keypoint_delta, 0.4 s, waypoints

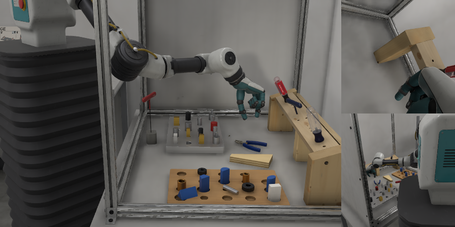R 272 437 1285, 10 97 -20, 89 1 46, 21, tips 15 22 125, 15 72 126, 7 43 74, -10 40 66, -21 39 60. Base. Camera 1315, 0 32 95, 100 1 0

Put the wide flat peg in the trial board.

R500500498503501503495501499t500500500i500500500m500500500r500500500l500500500 B478436390
